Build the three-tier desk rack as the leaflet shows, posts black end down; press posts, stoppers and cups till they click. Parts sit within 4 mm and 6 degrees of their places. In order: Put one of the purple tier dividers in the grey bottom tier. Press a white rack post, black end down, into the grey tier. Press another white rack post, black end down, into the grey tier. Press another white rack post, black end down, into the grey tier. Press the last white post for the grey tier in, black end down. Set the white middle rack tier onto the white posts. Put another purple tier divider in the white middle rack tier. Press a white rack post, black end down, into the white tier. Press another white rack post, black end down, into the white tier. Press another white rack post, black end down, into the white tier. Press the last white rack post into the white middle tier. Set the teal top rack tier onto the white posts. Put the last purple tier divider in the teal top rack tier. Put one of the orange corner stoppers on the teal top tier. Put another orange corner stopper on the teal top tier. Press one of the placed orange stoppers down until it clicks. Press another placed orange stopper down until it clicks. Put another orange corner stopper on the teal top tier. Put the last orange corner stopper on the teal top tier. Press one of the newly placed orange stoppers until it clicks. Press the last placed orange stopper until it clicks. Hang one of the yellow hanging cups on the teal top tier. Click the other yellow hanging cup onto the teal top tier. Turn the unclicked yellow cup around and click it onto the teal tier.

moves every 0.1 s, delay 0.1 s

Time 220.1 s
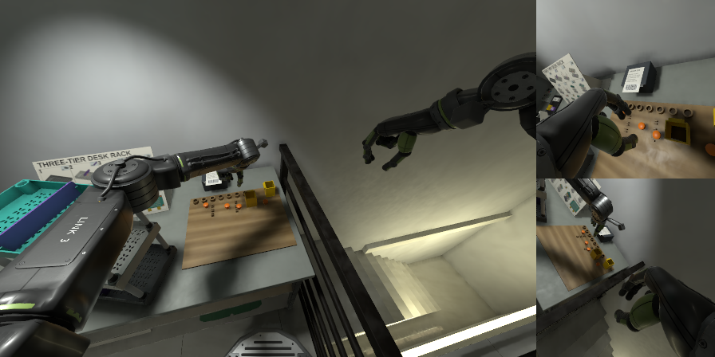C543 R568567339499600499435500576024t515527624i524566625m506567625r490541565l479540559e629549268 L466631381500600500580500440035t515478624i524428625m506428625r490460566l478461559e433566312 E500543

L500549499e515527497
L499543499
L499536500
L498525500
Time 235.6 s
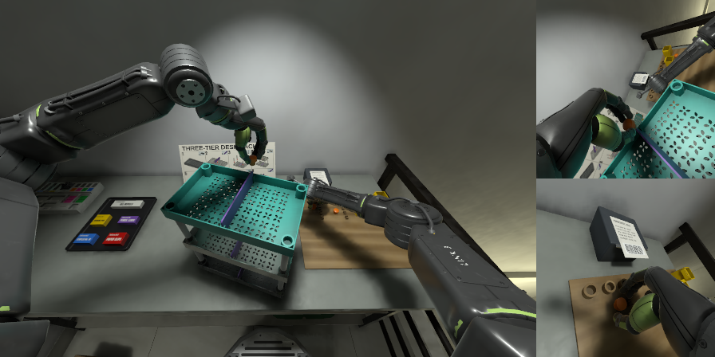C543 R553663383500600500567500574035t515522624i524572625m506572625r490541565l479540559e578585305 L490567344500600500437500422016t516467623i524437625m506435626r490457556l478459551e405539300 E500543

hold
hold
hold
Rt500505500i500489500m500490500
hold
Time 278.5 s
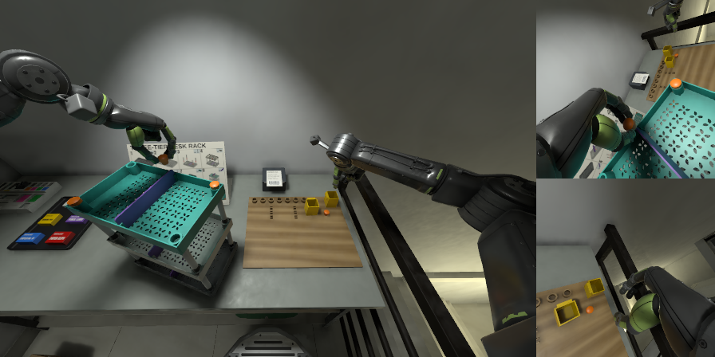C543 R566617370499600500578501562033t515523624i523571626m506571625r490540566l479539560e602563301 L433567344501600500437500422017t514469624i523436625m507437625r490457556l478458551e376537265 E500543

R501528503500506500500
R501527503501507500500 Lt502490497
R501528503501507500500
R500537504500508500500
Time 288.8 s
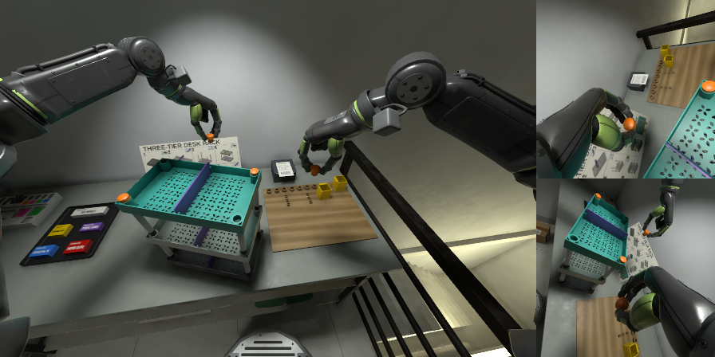C543 R528567334500600500411500546017t516530624i524562625m506561625r490543556l478542551e613545290 L456567372501599489441492420017t516469624i524436625m506438625r490457556l478458551e401530295 E500543

B477563471
B478562472
B479560473
Rt500510498 B480556475
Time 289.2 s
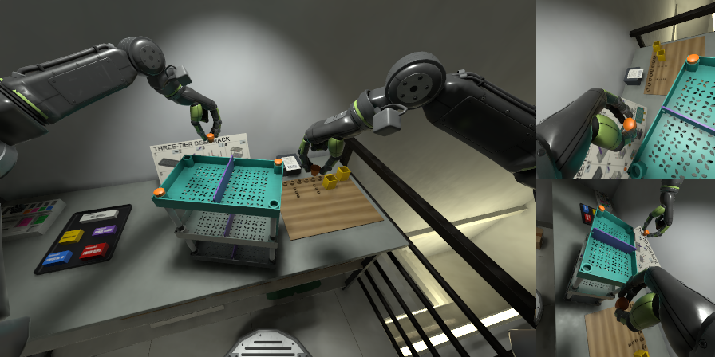C543 R529567334500600500411500546017t516530624i524562625m506561625r490543556l478542551e614545291 L456567372501599489441492420017t516469624i524436625m506438625r490457556l478458551e402530296 E500543

B481551477
B483545479
B485539482
B488532486
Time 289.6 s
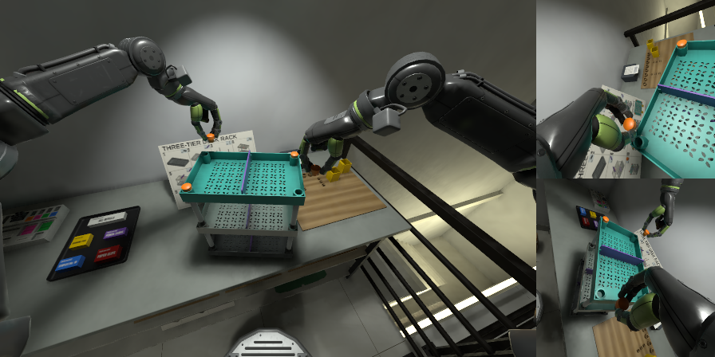C543 R529567334500600500411500546017t515529624i524561625m506561625r490543556l478542551e615545291 L457567372501599489441492420017t516469624i524436625m506438625r490457556l478458551e403530296 E500543

Rt501509498i499494498 B491524489
Rt501508498m500497499 B494516493
Ri499495498m500498499 B497508497
Lt500492498
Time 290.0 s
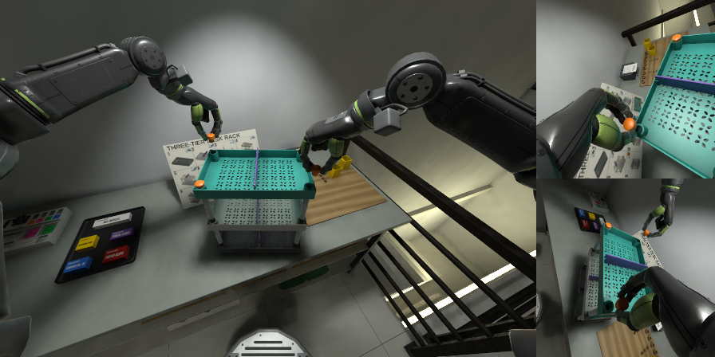C543 R529567334500600500411500546017t515529624i524561625m506561625r490543556l478542551e615546291 L457567372501599489441492420017t516469624i524436625m506438625r490457556l478458551e403530296 E500543

hold
Rt501509498m500497499
R499498498500500500500t501510497i499493498m500496498
hold
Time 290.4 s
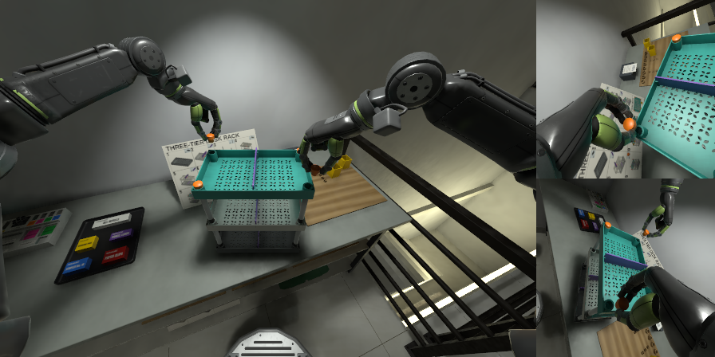C543 R528567334500600500411500546017t515529624i524561625m506562625r490543556l478542551e613545290 L456567372501599489441492420017t515469624i524436625m506438625r490457556l478458551e401530295 E500543

Rt501511497
Rt501512497
Ri498493498m500496499
hold
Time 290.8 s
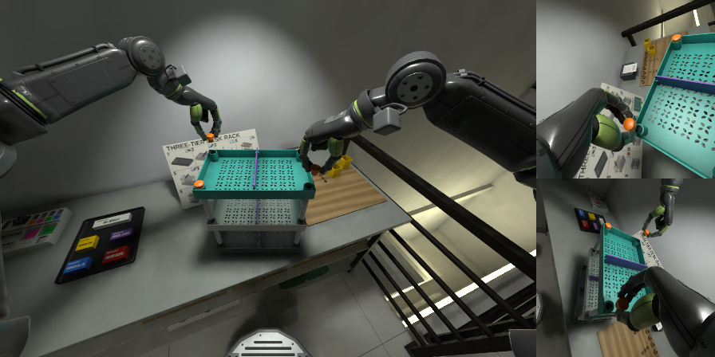C543 R529567334500600500411500546017t515530624i524561625m506562625r490543556l478542551e614545291 L456567372501599489441492420017t515469624i524436625m506438625r490457556l478458551e401530295 E500543

hold
R500500498501500501500m500495498 L499500498501500499500
R500501498501500502500 L499501498503500498500
R500504498503500505500 L498504498507500496500
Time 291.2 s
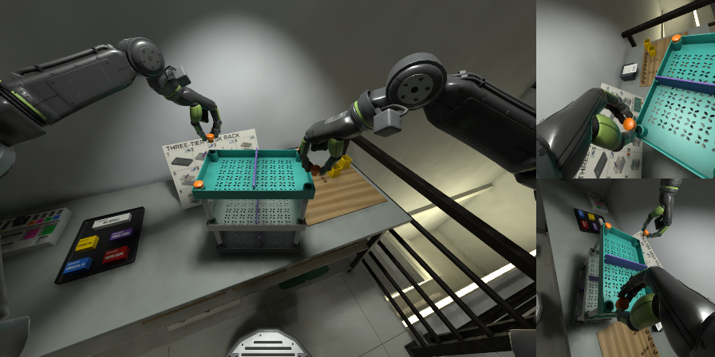C543 R529568333498600500411498546017t515530624i523562625m506562625r490543556l478542551e614546290 L456568372502600491440494420017t515469624i524436625m506438625r490457556l478458551e400531294 E500543

R499507498504500508500 L497506497510500494500
R500509497505500509500 L496508497513499492500
R500510497505500510500t501510497i499493498m500496499 L497509497514499491500
R501510497505500511500 L497510497513500492500
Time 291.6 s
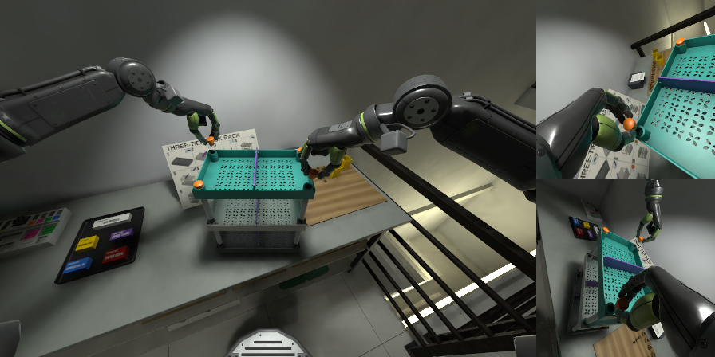C543 R528572333485599507413484546017t515530624i523562625m506562625r490543556l478542551e620552284 L455572372513599509442515420017t515469624i524436625m506438625r490457556l478458551e390537287 E500543

R501509497505500510500 L497510497512500492500
R500507498504500507500 L498507497510500494500
R500505499503500505500 L499504498507500496500
L499502499504500498500
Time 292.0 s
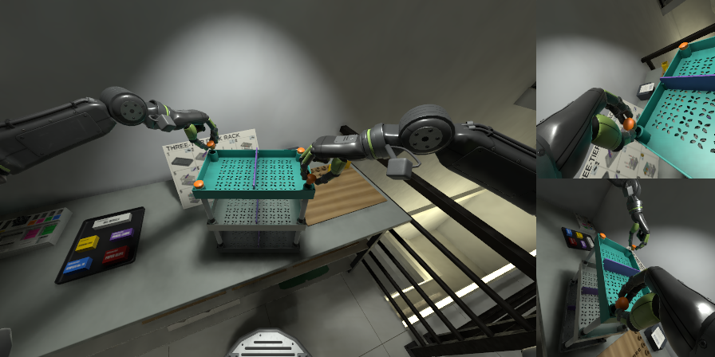C543 R528575333474596513415471544017t515530624i524562625m506561625r490543556l478542551e624556279 L455575372521595524444532424017t515469624i524436625m506438625r490457556l478458551e385542282 E500543

L500500499501500499500
hold
L500499498
hold
R499502499502500501500 L500502498500499501500
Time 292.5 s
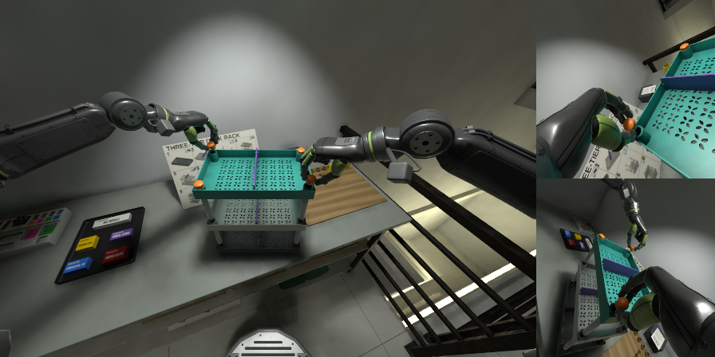C543 R528575333473595513416470544017t515530624i524562625m506561625r490543556l478542551e624557278 L455575372522594525444533424017t515469624i524436625m506438625r490457556l478458551e384543282 E500543

R499506499504501501500 L500506498499499503500
R499507498503501501500 L501507499499499503500
R500505499 L501506499
R502503498 L500503498e501498501
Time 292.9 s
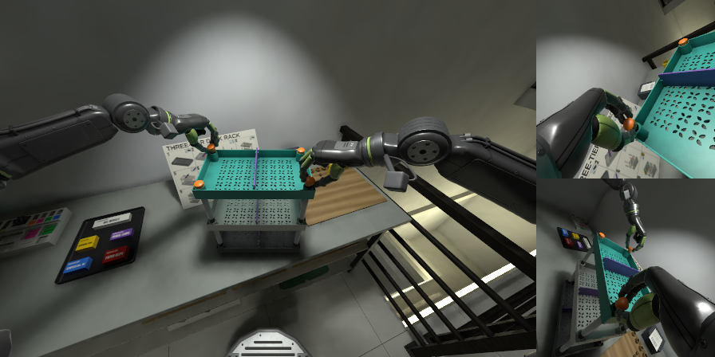C543 R527577333472595517416467544017t515530624i524562625m506561625r490543556l478542551e624558277 L455578372519595524444530423017t515469624i524436625m506438625r490457556l478458551e385543282 E500543

R503501497 L498500497
R503499497 L497500496
R503499497 L497500496
R501500499498500495500 L499500498495500504500
